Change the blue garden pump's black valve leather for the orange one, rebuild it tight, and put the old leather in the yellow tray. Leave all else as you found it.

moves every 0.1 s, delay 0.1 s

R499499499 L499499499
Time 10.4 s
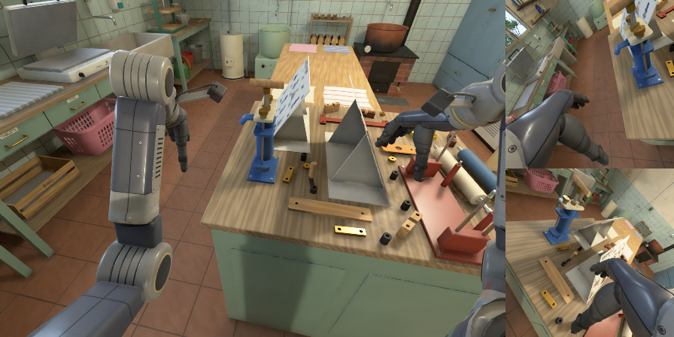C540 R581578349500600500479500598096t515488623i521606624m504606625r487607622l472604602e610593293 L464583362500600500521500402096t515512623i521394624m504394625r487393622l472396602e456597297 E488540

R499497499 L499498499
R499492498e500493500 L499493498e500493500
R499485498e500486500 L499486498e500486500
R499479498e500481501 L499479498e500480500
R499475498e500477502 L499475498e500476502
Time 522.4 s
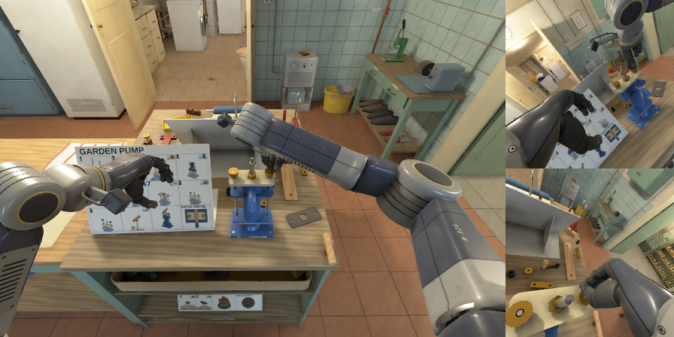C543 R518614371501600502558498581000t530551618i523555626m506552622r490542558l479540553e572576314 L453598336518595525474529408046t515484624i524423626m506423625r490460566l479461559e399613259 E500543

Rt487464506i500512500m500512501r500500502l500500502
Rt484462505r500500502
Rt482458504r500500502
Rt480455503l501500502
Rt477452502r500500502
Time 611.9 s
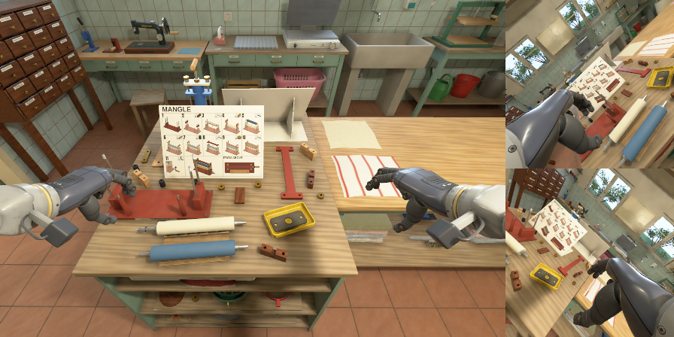C542 R574598327492596528471471591081t515499625i524595626m506594626r490540566l479539560e629582229 L435599327508596528473529408046t515484624i524423626m506423625r490460566l479461559e399617245 E500543

hold
R500499499
hold
hold
hold
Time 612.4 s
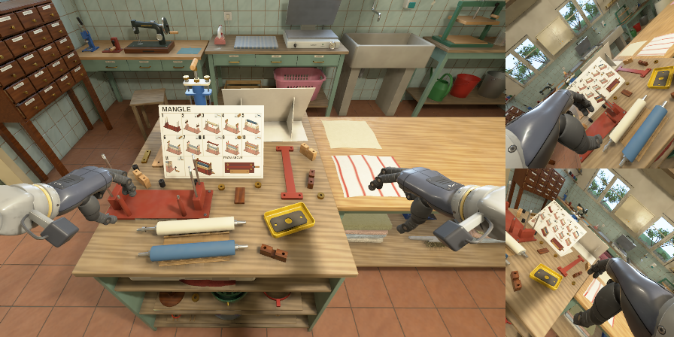C542 R574598326492596528471471591081t515499625i524595626m506594626r490540566l479539560e628582227 L435599326508596528473529408046t515484624i524423626m506423625r490460566l479461559e399617245 E500543

hold
hold
hold
hold
hold
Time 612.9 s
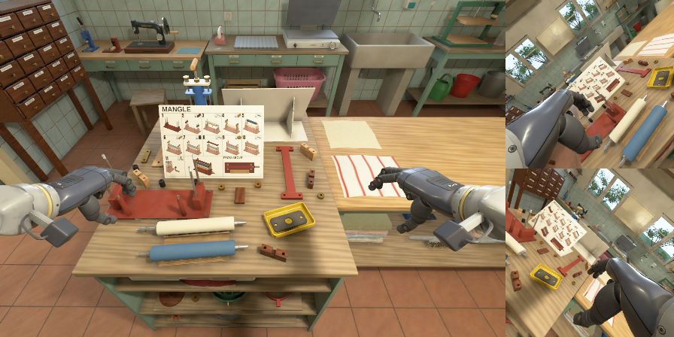C542 R574598326492596528471471591081t515499625i524595626m506594626r490540566l479539560e628582227 L435599326508596528473529408046t515484624i524423626m506423625r490460566l479461559e399617245 E500543

done
